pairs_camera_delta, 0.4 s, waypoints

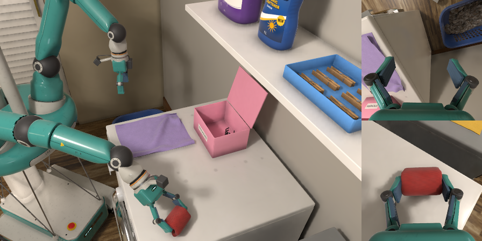R -16 279 873, 66 75 9, -53 55 -65, 67. L -241 -139 1289, 1 83 55, 1 -55 83, 96. Camera 1665, 0 -76 -65

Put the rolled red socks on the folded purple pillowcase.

R: position x=-11 y=-50 z=-11 rotation rx=+0.1 ry=-1.2 rz=-0.1 grip=-1 | L: position x=+0 y=+0 z=+0 grip=+1
